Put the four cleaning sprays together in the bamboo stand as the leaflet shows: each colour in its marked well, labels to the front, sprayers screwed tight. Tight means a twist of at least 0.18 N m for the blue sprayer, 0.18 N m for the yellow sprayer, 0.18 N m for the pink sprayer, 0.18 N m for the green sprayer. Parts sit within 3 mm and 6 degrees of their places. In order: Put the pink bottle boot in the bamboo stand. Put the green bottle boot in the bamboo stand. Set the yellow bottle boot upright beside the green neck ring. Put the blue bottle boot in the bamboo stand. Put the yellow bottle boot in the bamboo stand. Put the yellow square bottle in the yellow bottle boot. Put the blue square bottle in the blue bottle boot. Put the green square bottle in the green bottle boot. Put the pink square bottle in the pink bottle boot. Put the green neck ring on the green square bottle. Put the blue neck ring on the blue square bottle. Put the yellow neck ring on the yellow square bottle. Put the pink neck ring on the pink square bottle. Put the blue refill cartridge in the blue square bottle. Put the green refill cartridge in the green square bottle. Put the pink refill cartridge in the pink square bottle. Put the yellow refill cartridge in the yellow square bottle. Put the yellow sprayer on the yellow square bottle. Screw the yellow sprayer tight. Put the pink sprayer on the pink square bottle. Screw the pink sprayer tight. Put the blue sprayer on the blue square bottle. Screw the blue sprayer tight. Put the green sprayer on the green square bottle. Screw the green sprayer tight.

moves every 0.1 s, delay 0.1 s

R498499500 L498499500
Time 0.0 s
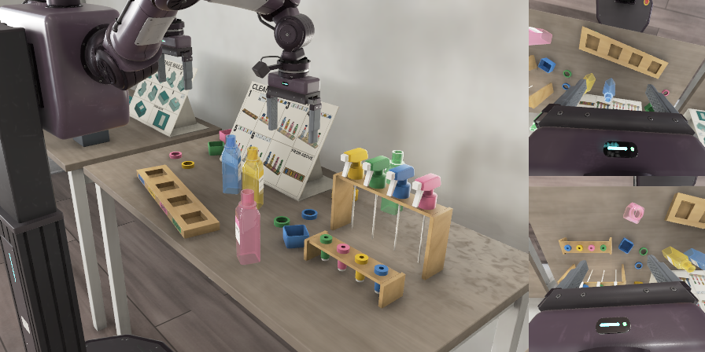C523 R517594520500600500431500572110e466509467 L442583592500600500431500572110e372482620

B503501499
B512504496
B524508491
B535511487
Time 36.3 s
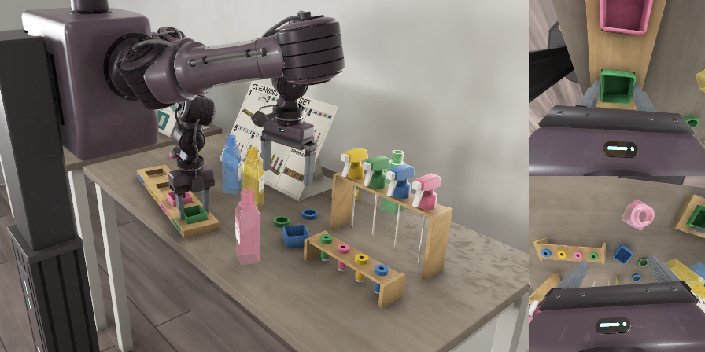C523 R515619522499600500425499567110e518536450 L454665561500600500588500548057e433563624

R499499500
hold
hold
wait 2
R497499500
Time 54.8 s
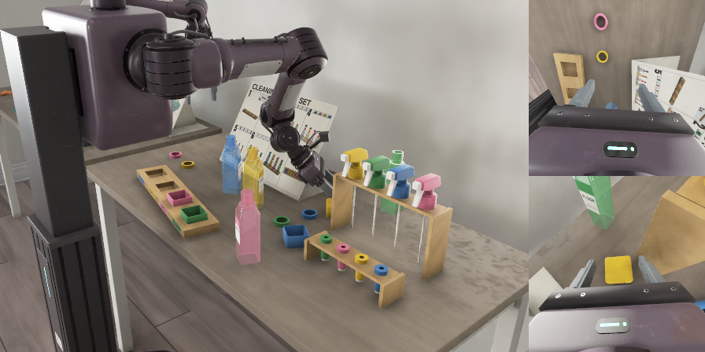C523 R554658578570571493490500400079e521552535 L448616670500600500588500548080e378532655

R500524498e499525498
R500522499e498526497
R499516499e499520496
R499508498e500512496
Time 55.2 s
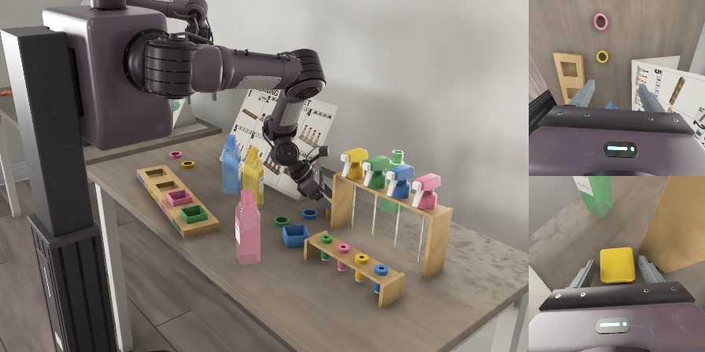C523 R554668578570571493490500400079e521565533 L449616670500600500588500548080e378532655

R500503498
hold
hold
hold
R499499499500499500475
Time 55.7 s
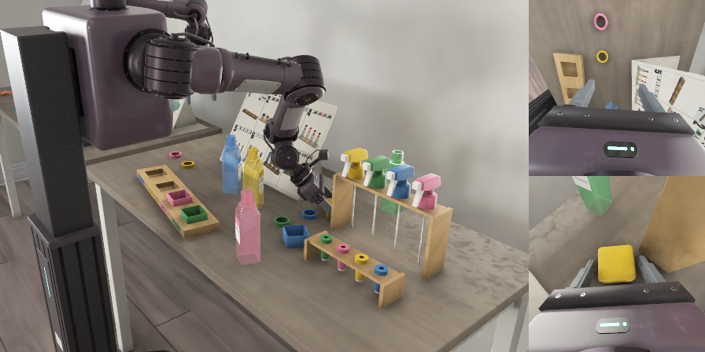C523 R554669578570571493490500400079e521566532 L448616670500600500588500548080e378532655

hold
hold
hold
hold
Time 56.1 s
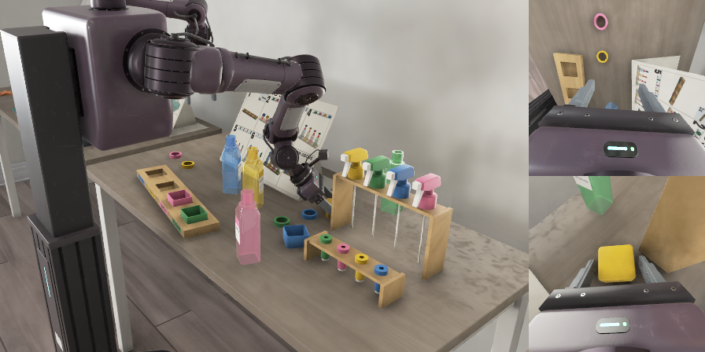C523 R554669578570571494491500400064e521566532 L448616670500600500588500548080e378532655

hold
hold
hold
R500493499500500500493
R499482499500500500504
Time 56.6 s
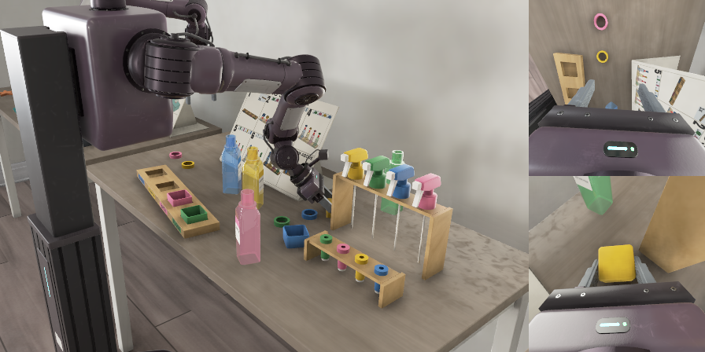C523 R554668578570571494491500400058e522565532 L448616670500600500588500548080e378532655

R499473499
R499471499
R496472498500500501500
R490474496501501503500
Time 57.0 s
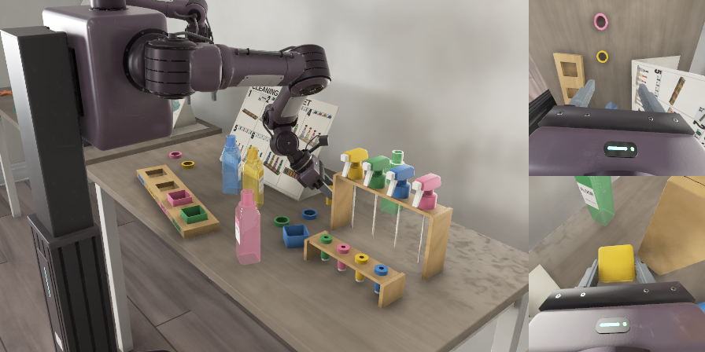C523 R553656578570571494492500400058e524558529 L448616670500600500588500548080e378532655

R486476495501501504500e504484494
R485476495500500505500e502477498
R484478495500501508500e501473497
R481483494501502513500e502472492
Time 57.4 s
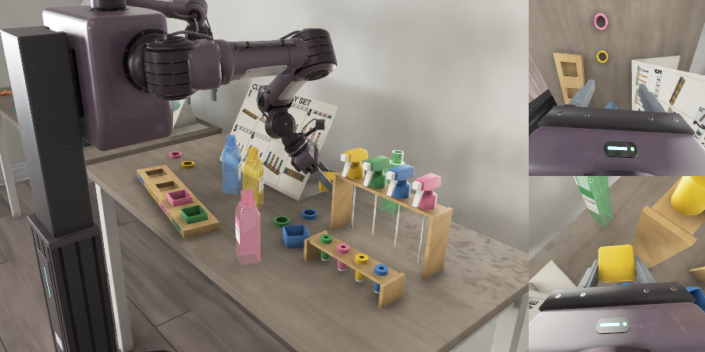C523 R547647576565576494491500400058e526551527 L448616670500600500588500548080e378532655

R478486494502501516500e505477483
R478487493502501517500e506482479
R478486493502501517500e504482480
R477486494502501517500e503484481
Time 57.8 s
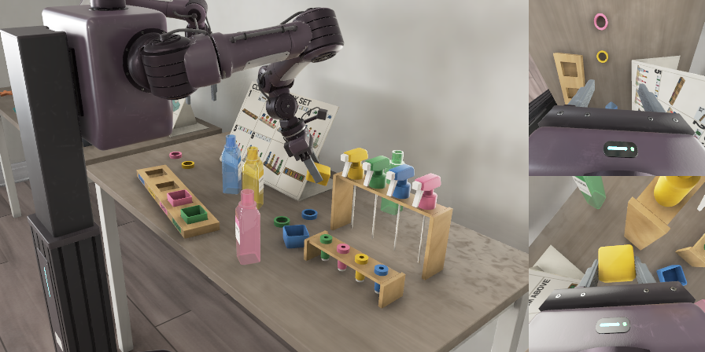C523 R536640573542591496489500401058e528538518 L449616670500600500588500548080e378532655

R477488495502501517500e504492480
R478493495503501516500e505499479
R479496494503501516500
R479497495502501516500
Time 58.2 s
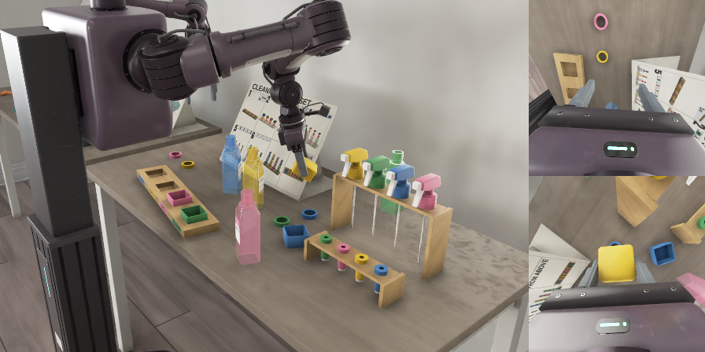C523 R527636572519598499487501401058e530536508 L448616670500600500588500548080e378532655

R478497494502501515500
R478496494502501515500
R479496495502501515500
R479496495502501515500
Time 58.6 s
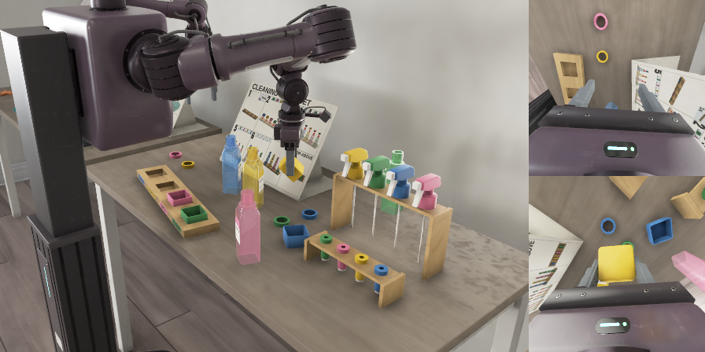C523 R518635570498600501486501401058e531538502 L449616670500600500588500548080e378532655

R478499494503501515500
R478503495503501515500
R479506495503501516500
R480507495503502515500
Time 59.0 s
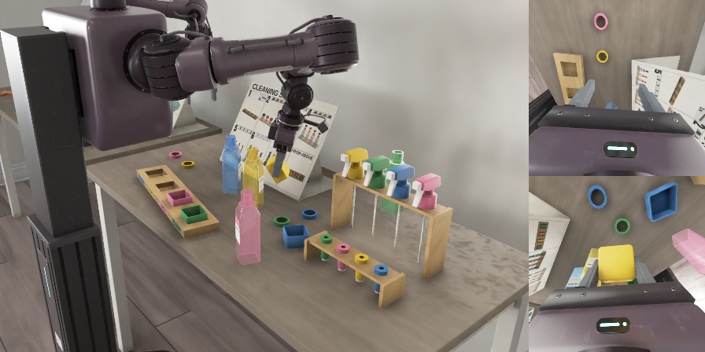C523 R508636568472596505484501401058e532543494 L448616670500600500588500548080e378532655

R479507494502501515500
R478507494503501515500
R479506495503501515500
R479506495503501515500
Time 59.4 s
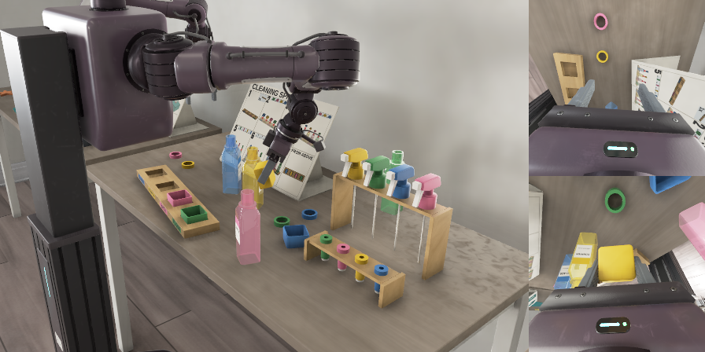C523 R498639566451587509482501402058e533550489 L449616670500600500588500548080e378532655

R477513494503501514500
R473526493502501512500
R471534492502501510500
R470536492502501509500
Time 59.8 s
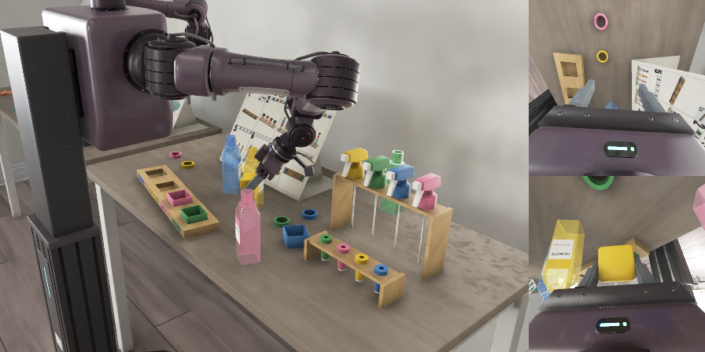C523 R487650563435575513481500402058e532560487 L449616670500600500588500548080e378532655

R477528493502501507500
R489512496
hold
hold
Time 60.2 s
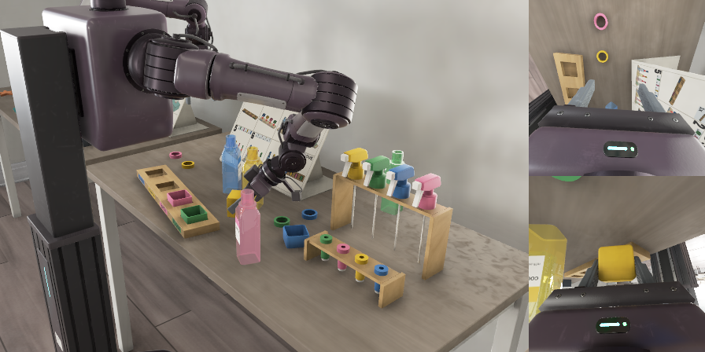C523 R481657562431571515480500402058e531565488 L449616670500600500588500548080e378532655

hold
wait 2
R500500500
hold
hold
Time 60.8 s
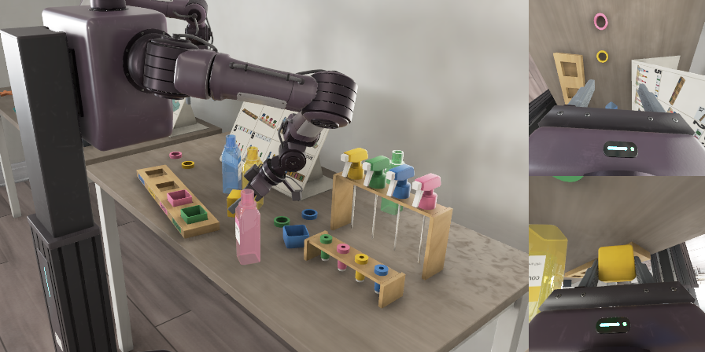C523 R481657562431571514480500402058e531565488 L449616670500600500588500548080e378532655

hold
R499514499
R499526498500500501500
R499521498
R500510499
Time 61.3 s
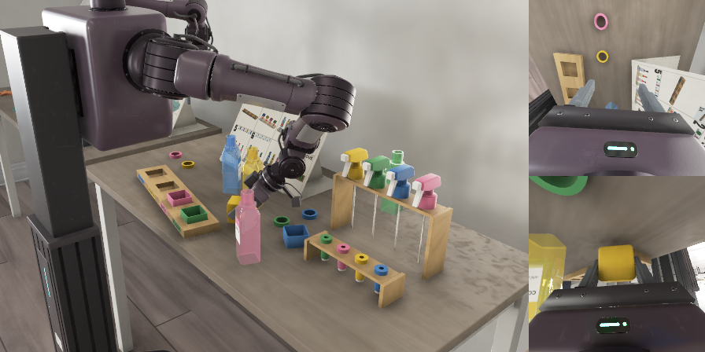C523 R481663562430570514480500402058e531568490 L448616670500600500588500548080e378532655

hold
hold
hold
hold
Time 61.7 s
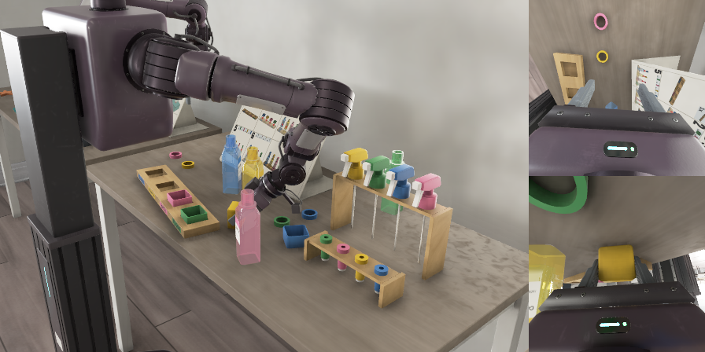C523 R481666562430570514480500402058e531570491 L449616670500600500588500548080e378532655

R500500499500500500526
hold
hold
hold
hold
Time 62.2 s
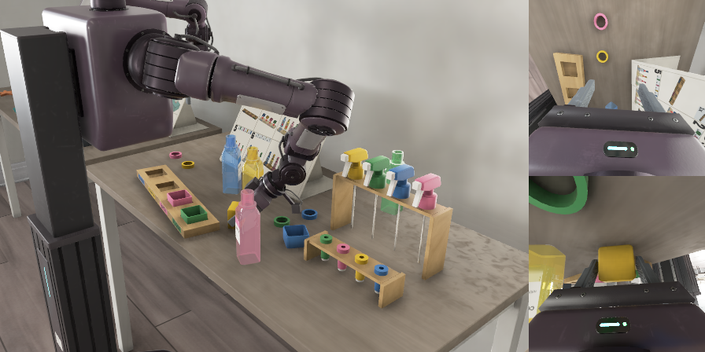C523 R481666562430570514480500402082e531570491 L449616670500600500588500548080e378532655

hold
R502497499
R512484497
R523470494e504478491
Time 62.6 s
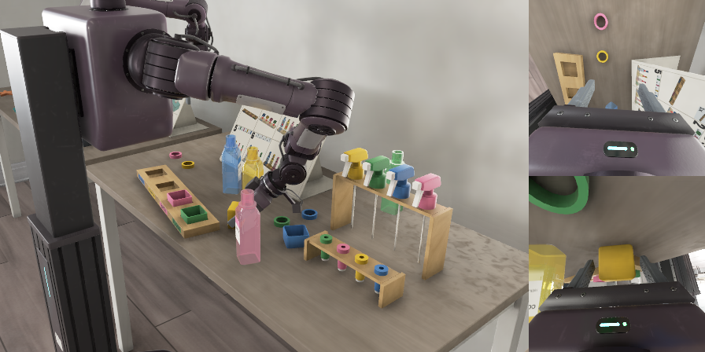C523 R483663561430570514480500402084e531568489 L449616670500600500588500548080e378532655

R528465493500499499500
R527467493499499498500
R518478495498500493500
R507491498497500487500
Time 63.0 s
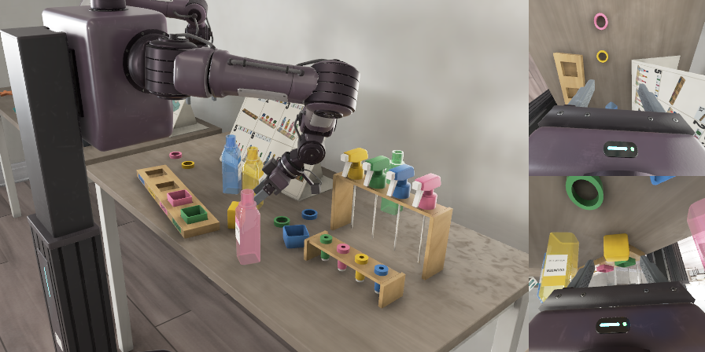C523 R494651559433573514480500402084e532560485 L449616670500600500588500548080e378532655

R502496499497500484500
R502496499497500483500
R503496499497500483500
R503497498496499484500
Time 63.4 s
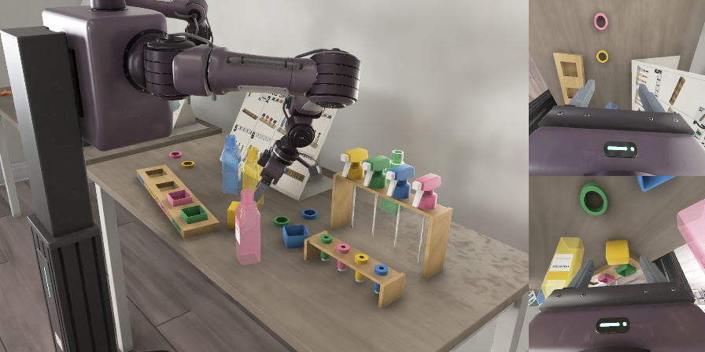C523 R496649559453587510480500402084e532555484 L448616670500600500588500548080e378532655

R504496498496500484500
R503496498496500484500
R503495498496500483500
R504495498497500483500
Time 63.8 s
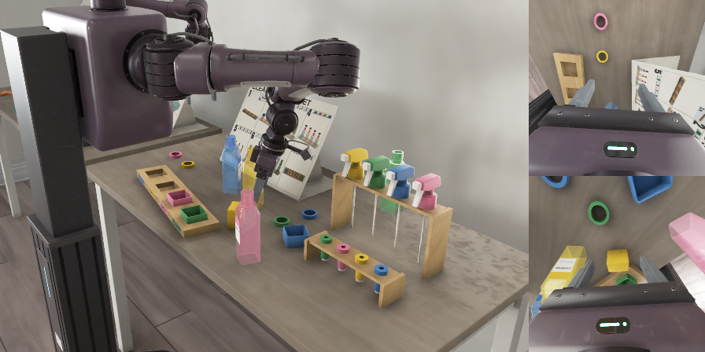C523 R498647558479598504480499402084e533550491 L449616670500600500588500548080e378532655

R504495498497500484500e499489526
R503495498497500485500
R502496499498500490500
hold
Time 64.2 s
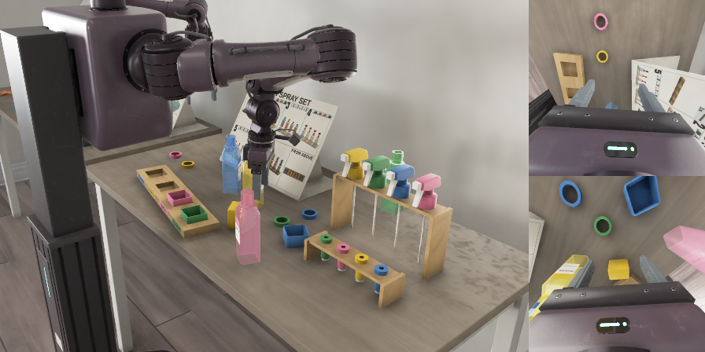C523 R499645558500600500480500402084e533546500 L448616670500600500588500548080e378532655

hold
R499500498
R498498498500498501494
R495490497500490502500
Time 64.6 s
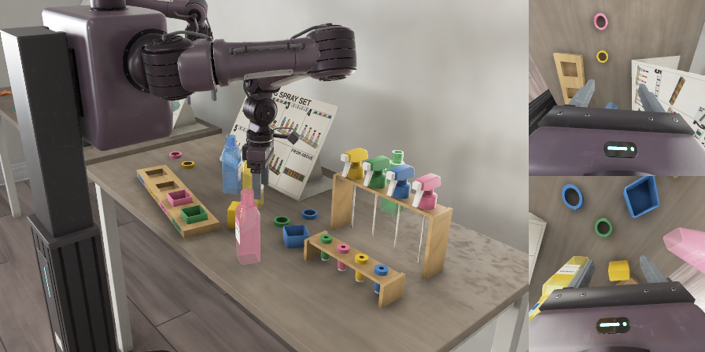C523 R499645558500600500481500402084e533546500 L449616670500600500588500548080e378532655

R491482496500480504500
R488481493500472505504
R487484488500467506500
R488489486499464506500
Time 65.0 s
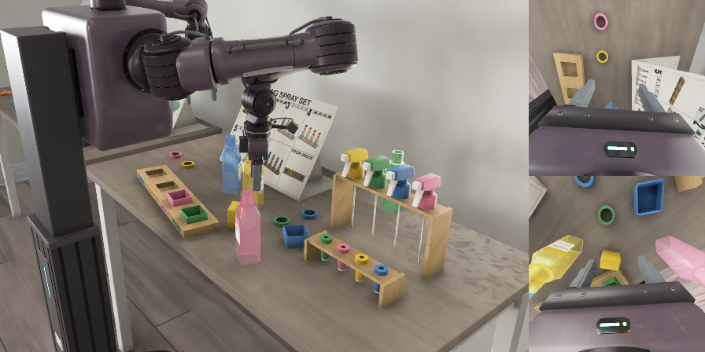C523 R495638556494600499515499401078e532543498 L448616670500600500588500548080e378532655

R489494485498464505500e499492501
R489497485497465505500e498491508
R489498485496465505500e498490512
R489498485496464504500e496483518
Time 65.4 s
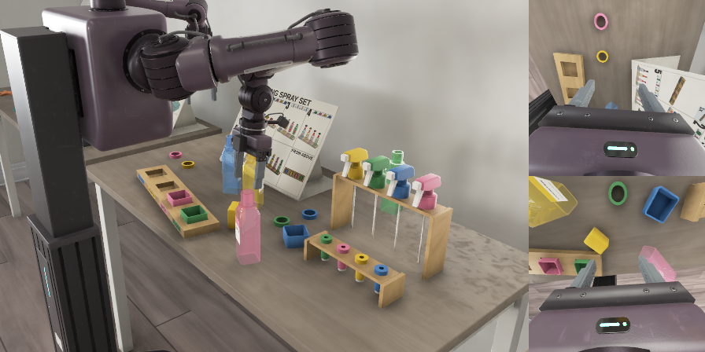C523 R490636550489599490565499424078e532539497 L449616670500600500588500548080e378532655

R490499485496464504500e494482521
R490499486495464503500
R489499488494465502500
R489499494494465501500
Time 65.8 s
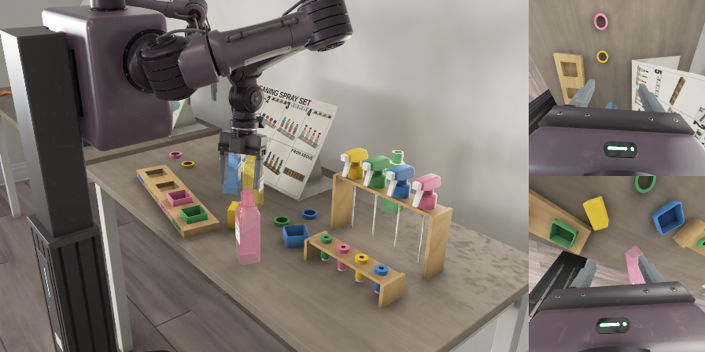C523 R485635544493597477595500470078e530533506 L448616670500600500588500548080e378532655

R490499500495464501500e481483544
R493500507495464500500e476479546
R497500512494465499500e475487544
R500501513494465498500e474492540
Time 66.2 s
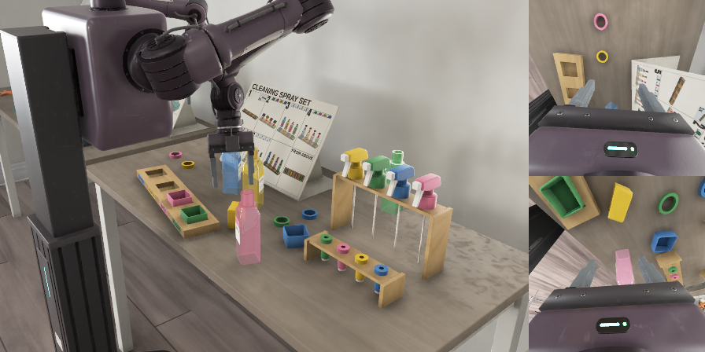C523 R482635545508595469597500525078e522526525 L448616670500600500588500548080e378532655

R502501514495465497500e466484538
R503502515496464497500e463483535
R503505516496465496500e467492531
R503517516497466496500e471509531
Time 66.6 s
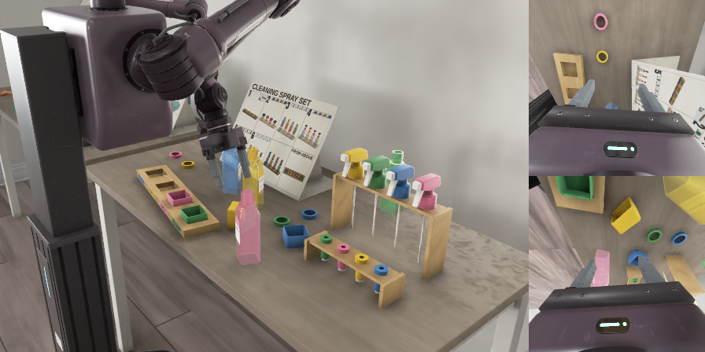C523 R483637554532591473564500577078e504520545 L448616670500600500588500548080e378532655

R503530516498467496500e475523531
R503532513498473496500e481529526
R502528510499479496500e489532519
R501519505500487497500e495524511
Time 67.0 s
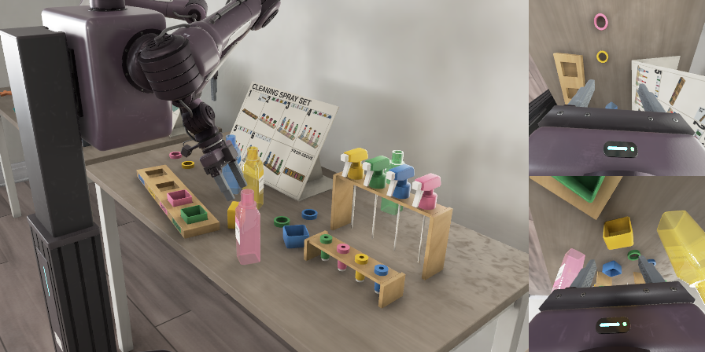C523 R484650560547587487526501596078e495532557 L448616670500600500588500548080e378532655

R500510501500493498500e494513507
R500503500e497505503
hold
hold
